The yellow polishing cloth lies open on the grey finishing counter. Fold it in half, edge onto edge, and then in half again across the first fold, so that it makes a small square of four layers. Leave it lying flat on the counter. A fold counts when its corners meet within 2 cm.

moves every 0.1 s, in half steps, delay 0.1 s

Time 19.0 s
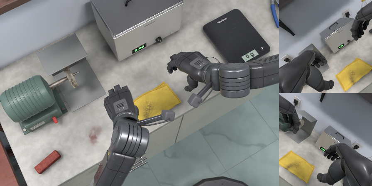C569 R516721347482598503440486579055t515512624i521582625m504582625r488583622l472585609e613698347 L479721326506598517536514408056t515489625i521418625m504418625r488417621l472415609e455731246

R521498506 L511518509498530501500
R525498505 L513522510498536504500
R529498506 L515524511497538503500
R532496507 L516524513497540503500
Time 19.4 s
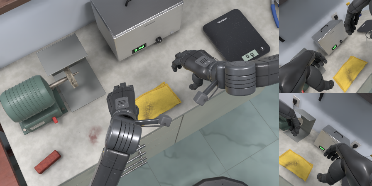C569 R519721348481598503440486579055t515512624i521582625m504582625r488583622l472585609e617699348 L481725328508599514516512402056t515489625i521418625m504418625r488417621l472415609e455733246

R535498510 L515526514497540503500
R538498510 L515524514498540504500
R539498511 L516526513497540503500
R540496510 L516526513497538503500
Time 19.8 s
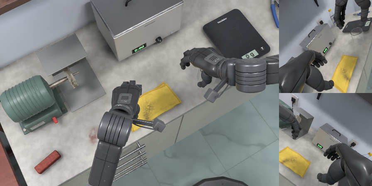C569 R526721350481598503440486579055t515512624i521582625m504582625r488583622l472585609e623700348 L483731331509599509488510401056t515489625i521418625m504418625r488417621l472415609e456737247

R539498509 L516528513498538501500
R540498510 L515530514498538501500
R539498511 L515530514497538503500
R540496510 L517530514497540503500
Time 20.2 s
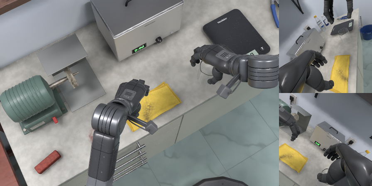C569 R534721352481598503440486579055t515512624i521582625m504582625r488583622l472585609e630701349 L486737333510599505463508408056t515489625i521418625m504418625r488417621l472415609e458739250

R539498509 L517532514498538504500
R539498509 L517536514500538503500
R538498510 L516538515498538501500
R535496510 L519542516498540501500
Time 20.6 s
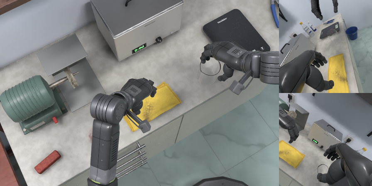C569 R541721355481598503440486579055t515512624i521582625m504582625r488583622l472585609e638703348 L489744336509600501439506421056t515489625i521418625m504418625r488417621l472415609e461741255

R531498508 L518546518497540503500
R526498506 L520556517497538503500
R522498505 L520564517498536501500
R520496504 L513576510498526501500
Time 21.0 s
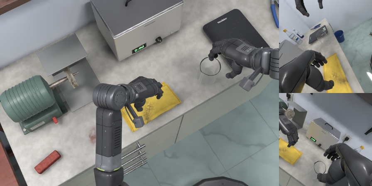C569 R547721357481598503440486579055t515512624i521582625m504582625r488583622l472585609e644704347 L493755340507600497420504440056t515489625i521418625m504418625r488417621l472415609e466743261

R517498501 L505580503
R514498501 L499568498501502502500
R509498498 L500546497
R504496499 L500524497
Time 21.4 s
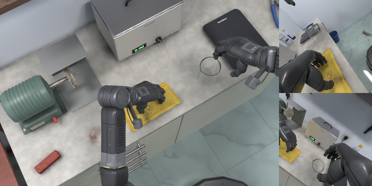C569 R550721358481598503440486579055t515512624i521582625m504582625r488583622l472585609e647705347 L494769341506600496415503447056t515489625i521418625m504418625r488417621l472415609e469749262

L500508497500500500500
L499504498
hold
hold
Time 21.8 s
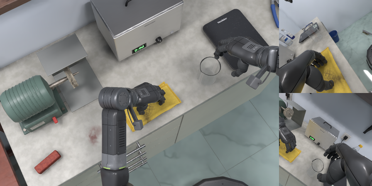C569 R551721358481598503440486579055t515512624i521582625m504582625r488583622l472585609e648705347 L494771341506600496415503447056t515489625i521418625m504418625r488417621l472415609e469751262

hold
hold
Lt499500500
R497496497
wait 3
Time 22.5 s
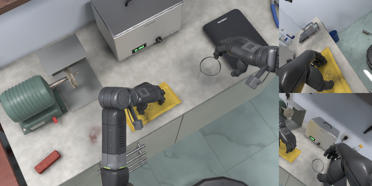C569 R550721357481598503440486579055t515512624i521582625m504582625r488583622l472585609e647705347 L494771341506600496415503447056t516489624i521418625m504418625r488417621l472415609e469750262

Lt499496500i500504500m500504500r500504500l500503500
Lt499495500i500505500m500505500r500505500l500504500
Li500505500m500505500r500505500l500504500
Li500505500m500505500r500505500l500504500
Lt500495500i500505500m500505500r500505500l500504500
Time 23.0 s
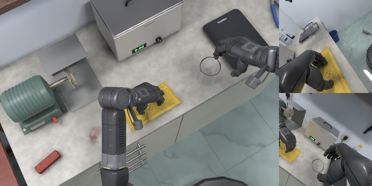C569 R550721357481598503440486579055t515512624i521582625m504582625r488583622l472585609e647705347 L493771341506600496415503447049t515487624i521423625m504423625r488422621l472420609e469750262

Li500505500m500505500r500505500l500504500
Lt500495500i500505500m500505500r500505500l500504500
Lt500495500i500505500m500505500r500505500l500504500
Lt500494500i500505500m500505500r500505500l500504500
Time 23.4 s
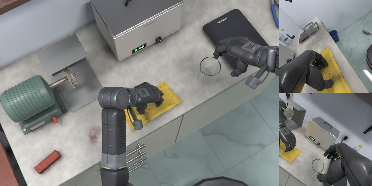C569 R550721357481598503440486579055t515512624i521582625m504582625r488583622l472585609e647705347 L493771341506600496415503447041t515485625i521429625m504429625r488429621l472425609e469750262

Li500505500m500505500r500505500l500504500
Lt500494500i500505500m500505500r500505500l500505500
Lt500494500i500505500m500505500r500505500l501505500
Lt500493500i500505500m500505500r500505500l501506500
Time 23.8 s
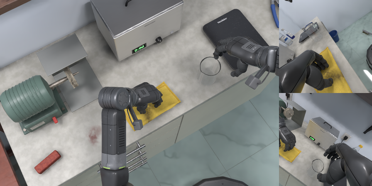C569 R550721357481598503440486579055t515512624i521582625m504582625r488583622l472585609e647705347 L493771341506600496415503447032t515482625i521436625m504435625r488435621l472430609e469750262

Lt500493500i500505500m500505500r500505500l500506500
Lt500493500i500506500m500505500r500505500l500506500
Lt500492500i500506500m500505500r500505500l500506500
Lt500492500i500506500m500505500r500505500l500506500
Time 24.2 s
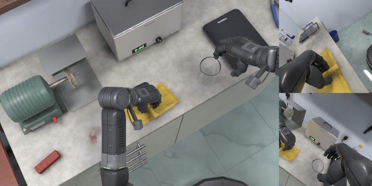C569 R550721357481598503440486579055t515512624i521582625m504582625r488583622l472585609e647705347 L493771341506600496415503447020t515477625i521442626m504441626r488441621l472438610e469750262

Lt500492500i500506500m500506500r500505500l500506500
Lt500492499i500506499m500506499r500505500l500506500
Lt500491499i500507498m500506499r500505500l500506500
Lt500492500m500505500r500505500l500506500
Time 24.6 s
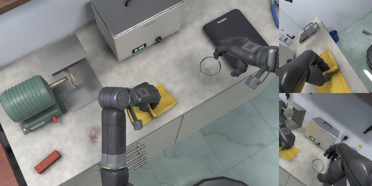C569 R550721357481598503440486579055t515512624i521582625m504582625r488583622l472585609e647705347 L493771341506600496415503447004t515468625i521450625m504448625r488448622l472446610e469750262

Lm500504500r500505500
Lt500494499i500501500m500501500
Lt500488496i499505498m500503498
Li499506498
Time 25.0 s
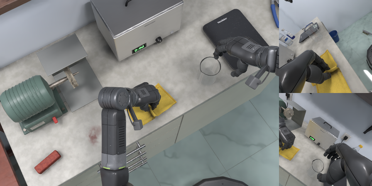C569 R550721357481598503440486579055t515512624i521582625m504582625r488583622l472585609e647705347 L493771341506600496415503447000t515465626i521450625m504451626r488453622l472450610e469750262

hold
hold
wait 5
L502498499
L502480499
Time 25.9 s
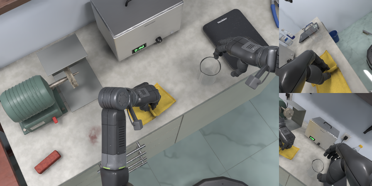C569 R550721357481598503440486579055t515512624i521582625m504582625r488583622l472585609e647705347 L494771341506600496415503447000t515465625i521450625m504452625r488453622l472451610e469751262

L503456500502500499500
L506432500503500497500
L513422502502500496500
L525426510503500495500e505462522
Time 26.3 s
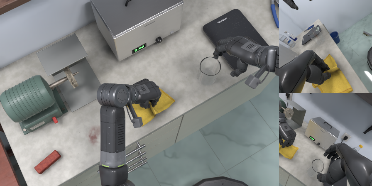C569 R550721358482598503440486579055t515512624i521582625m504582625r488583622l472585609e647705347 L494762342507600497415504447000t515465625i521450625m504452625r488453622l472451610e469748263

L534438518505500493500
L537454521505500493500
L530468516503500495500
L518484508502500496500
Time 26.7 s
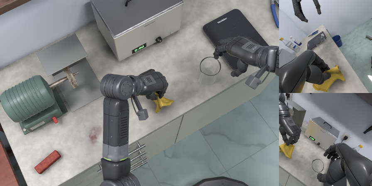C569 R550721358481598503440486579055t515512624i521582625m504582625r488583622l472585609e648705347 L501751346511599499415509447000t515465625i521450625m504452625r488453622l472451610e471741268

hold
hold
hold
hold
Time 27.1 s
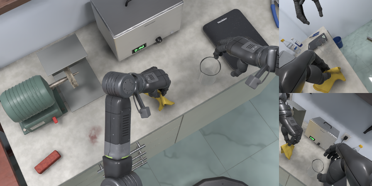C569 R550721358481598503440486579055t515512624i521582625m504582625r488583622l472585609e648705347 L502750346513599500416511447000t515465625i521450625m504452625r488453622l472451610e472741269

L499498498
L497496497
hold
hold
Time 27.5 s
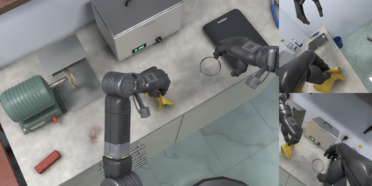C569 R550721358481598503440486579055t515512624i521582625m504582625r488583622l472585609e648705347 L502750346513599500416511447000t515465625i521450625m504452625r488453622l472451610e472741269

hold
hold
hold
L487502488506500492500
L470504478513500481500
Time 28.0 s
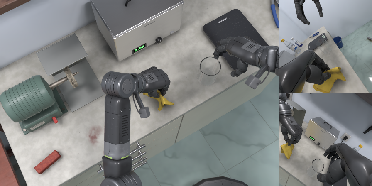C569 R550721358481598503440486579055t515512624i521582625m504582625r488583622l472585609e648705347 L502750346513599500416511447000t515465625i521450625m504452625r488453622l472451610e472741269

L455510470516500473500
R499498496 L450514466518500469500
L446524465519500467500
L445530463521500466500
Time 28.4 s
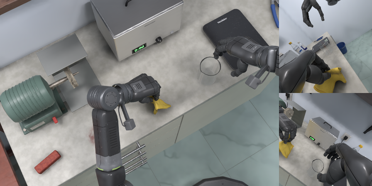C569 R550721357481598503440486579055t515512624i521582625m504582625r488583622l472585609e648705347 L495752342528595510419529449000t515465625i521450626m504452625r488453622l472451610e468748261

L445536463519500470500
L445542463518500472500
L446546465516500476500
L447546466511500480500
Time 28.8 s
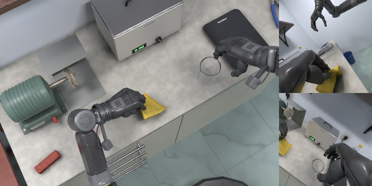C569 R550721357481598503440486579055t515512624i521582625m504582625r488583622l472585609e648705347 L485758336547585522428552455000t515465625i521450626m504452625r488453622l472451610e466759250

L449542465508500485500
L449536465506500489500
L455526470
L466516476500500497500
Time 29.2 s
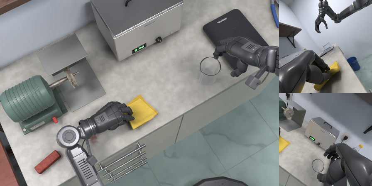C569 R550721357482598503440486579055t515512624i521582625m504582625r488583622l472585609e648705347 L474767329557577528435564459000t515465625i521450626m504452625r488453622l472451610e466764245

L483506486
hold
L502496499
hold
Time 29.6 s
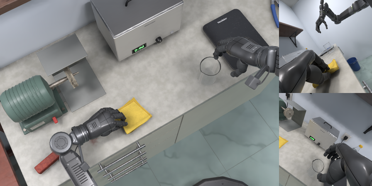C569 R550721357482598503440486579055t515512624i521582625m504582625r488583622l472585609e648705347 L469769326558576529436565459000t515465625i521450626m504452625r488453622l472451610e465763243

hold
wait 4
L502496499497500508500t501491498i500504499m501500500r500498500l500499500
L502496499490500516500t500499499i501495501m500492501r499492500l499491501
L500496497485500526500t500507499i500486500m500484501r499479502l499485500e483474499
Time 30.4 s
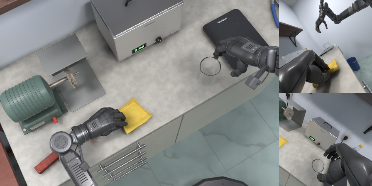C569 R550721357482598503440486579055t515512624i521582625m504582625r488583622l472585609e648705347 L469769326557577528434563459000t515465625i521450626m504452625r488453622l472450610e465763243

L497496497482500528500t500510499m500487500r500485500l500483500
L496494495482500531500t500510500i500485499m500487500r501492499l501489499
L496496495481500530500t500505500r501494499l501492499
L496498495481500530500t500503501i500495500r500495500
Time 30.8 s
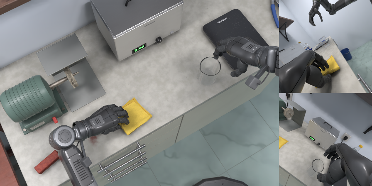C569 R550721357482598503440486579055t515512624i521582625m504582625r488583622l472585609e648705347 L468769326542589518424545453021t515472624i521436626m504436625r487436622l472433610e462758243

L497496497482500528500i500499500
L497496497484500530500t500501500
L496496495485500526500
L493498492489500518500
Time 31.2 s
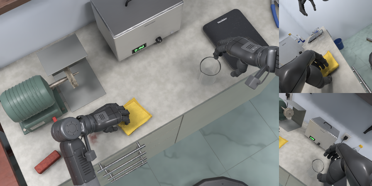C569 R550721357482598503440486579055t515512624i521582625m504582625r488583622l472585609e648705347 L467770325522597506417522448029t515475625i521431626m504431626r487431622l472429609e460753245

L488498489495500510500
L484498487498500504500
L483498486500500503500t500499500
L484498487498500501500
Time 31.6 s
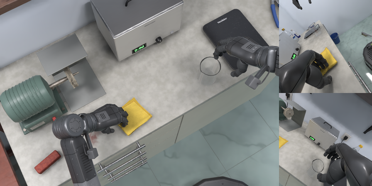C569 R550721357482598503440486579055t515512624i521582625m504582625r488583622l472585609e648705347 L464770323514599501416512447029t515475624i521432626m504431626r487431622l472429609e459751245

L484498487498500501500
L484498487
L481496487t500502500i500498500m500498500r500498500l500498500
L478484484
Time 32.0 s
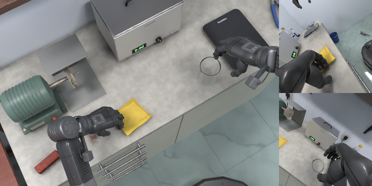C569 R550721357482598503440486579055t515512624i521582625m504582625r488583622l472585609e648705347 L460770320513599500416511447028t515474624i521432626m504431626r487431622l472429609e459750244

L477468483502500499500t500503500r500498500
L484440487503500497500t500503500i500497500m500497500r500497500l500497500
L496420495503500495500i500498500m500498500r500498500l500498500
L507408502503502495500t500504500i500496500m500496500r500496500l500496500e492454515
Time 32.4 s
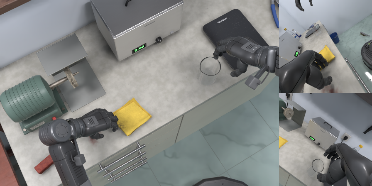C569 R550721357482598503440486579055t515512624i521582625m504582625r488583622l472585609e648705347 L456764318514599501416513447033t515477624i521429626m504429626r487429622l472426609e457747243

L512410505503500495500t500502500i500498500m500498500r500498500l500498500e489446512
L511428504502500496500t500504500i500496500m500497500r500496500l501496500e492454509
L511446504i500498500
L507472502502500499500
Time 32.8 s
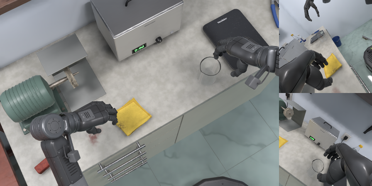C569 R550721357481598503440486579055t515512624i521582625m504582625r488583622l472585609e648705347 L457747319518598503416517448040t515481624i521425626m504425626r487425622l472423609e455737245

hold
hold
hold
hold
R481504493502500496500i500499500m500499500r500499500l500499500
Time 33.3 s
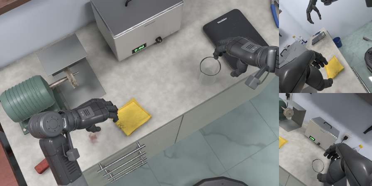C569 R550721357482598503440486579055t515512624i521582625m504582625r488583622l472585609e648705347 L458744319518598504417518448043t515483624i521424626m504424626r487423622l473421609e456736246

R456514488501500492500t500502500i500498500m500498500r500498500l500498500
R423526481501502486500t500506500m500499500
R405534476501502483500t500503500i500498500m500498500r500498500
R394540472503500485500t500505500i500497500r500498500l500499500
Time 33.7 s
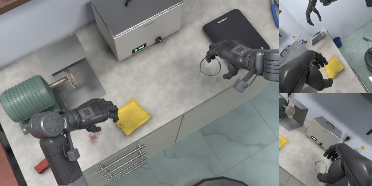C569 R542724356487599503440489579052t515514624i521581625m504581625r488581622l472583609e638703348 L458744319518598504417517448043t515483624i521424626m504424626r487423622l473421609e456736246

R394544472503500485500t501510499i499493500m500496500r500498500l500498500
R396548474502500487500t500501500i500499500m500499500
R396550474501502489500t500497500i500500501m500498500r500498500l500498500
R397554475501502492500i500502500
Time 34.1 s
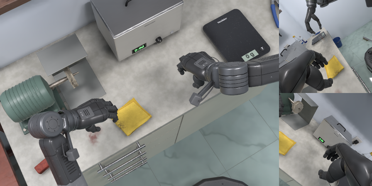C569 R521732351498600505439495579040t516521624i521576625m504578625r488579622l472581609e613702348 L458744319518598504417518448043t515483624i521424626m504424626r487423622l473421609e456736246

R400558475500500494500
R405564476
R409568478
R416574480501500502500
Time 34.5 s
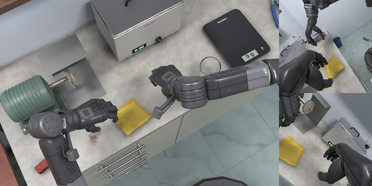C569 R501745346504600504439499579046t515516624i521577625m504577625r488578622l472580609e592705342 L458744319518598504417518448043t515483624i521424626m504424626r487423622l473421609e456736246

R423582481
R450588488
R479586494
R500568500
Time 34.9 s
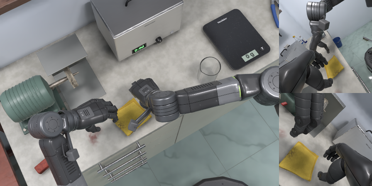C569 R486761342504600505439499579046t515516624i521578625m504577625r488578622l472580609e578713335 L458744319518598504417518448043t515483624i521424626m504424626r487423622l473421609e456736246

R504546502
R503522500
hold
hold
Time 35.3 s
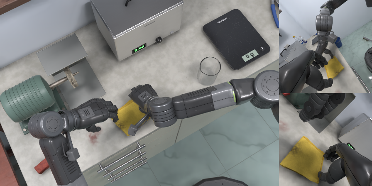C569 R485771342503600505439498579047t515516624i521578625m504577625r488578622l472580609e578719335 L458744319518598504417518448043t515483624i521424626m504424626r487423622l473421609e456736246

Rt500501500
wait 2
R503502500
R502502499t501501500
R499502496
R496502493
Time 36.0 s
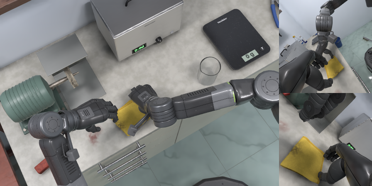C569 R485771342503600505439498579047t514516624i521578625m504577625r488578622l472580609e577719335 L458744319518598504417518448043t515483624i521424626m504424626r487423622l473421609e456736246

R492502491
R491502489
R490502488
R492502488t503501500
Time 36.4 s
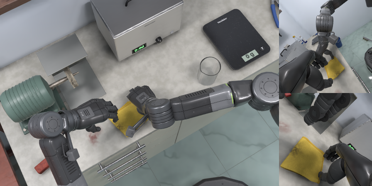C569 R483771341503600505439498579046t514516624i521578625m504577625r488578622l472580609e576719334 L458744319518598504417518448043t515483624i521424626m504424626r487423622l473421609e456736246

R494502490t503501501
R496502493t503500501i500499501
hold
R500502497
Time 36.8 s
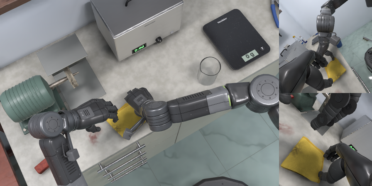C569 R482771339503600505439498579045t514517625i521578625m504577625r488578622l472580609e574719333 L458744319518598504417518448043t515483624i521424626m504424626r487423622l473421609e456736246

Rt503499500i501500500
hold
Rt503499500 Lt500501500i500498500m500498500r500499500l500499500
R503496497 L505506503503496495500
R503492497t502502500i500497499m500497500r500497500l500498500 L508514506506492492500t500502500r500499500l500499500
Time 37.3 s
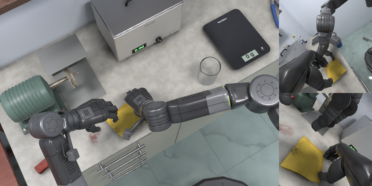C569 R481771339503600505439498579045t515517625i522577626m504577625r488578622l472580609e574719332 L458744319518598504417518448045t515483624i521423626m504423626r487422622l473420609e456736246

R504486502t500509499i499494499m500498500r500493500l500493500 L512524508510486487500t500503500i500498500m500498500r500498500l500498500
R505482506501502502500t500521496i499489498m500495499 L513530510513484484500
R506484510500510503500t502533490i499482496m500491498r500495499l500494500 L516538513514482483500t500503500i500497500m500497500r500496500l500497500
R506492513498518504500t503535485i499480494m501488497r500496500l500495500 L516542513514482483500r500498500
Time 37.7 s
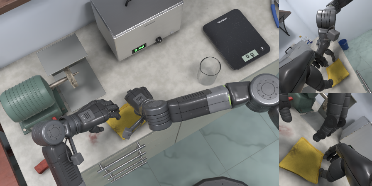C569 R482769340503600505440498580025t516531622i521568624m504573625r488571622l472573609e574718333 L460750322527595513424529442050t514486624i521421626m504421626r487421622l473418609e455742242

R506500513500514503500t498487504i500506502m500499501r500500499l501500500 L515550511511486485500t501503500i500497500m500497500r500497500l500497500
R506504510t497475508i501512504r500501500 L512554508509490489500
R505508506 L509554508506494495500
Rl500501500 L508538503
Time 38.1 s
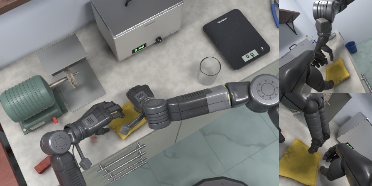C569 R482770342502600505446497584025t515529624i521569625m504569625r488570621l473572609e574718332 L463760324534591522433540438055t515489624i521418626m504418626r487417622l473415609e457753237

R503502500 L506518500
hold
hold
R502502499 L504506502
R502506499 L505514503497500500500
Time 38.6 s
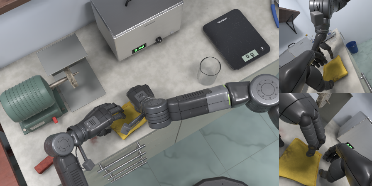C569 R482770342502600505446497584031t515524624i521570626m504570625r488571621l473573609e574718333 L463764325534591523433541438056t515489624i521418626m504418626r487417622l473415609e458756235

R502506499 L508520503
L507514502
L510508505
L513500510
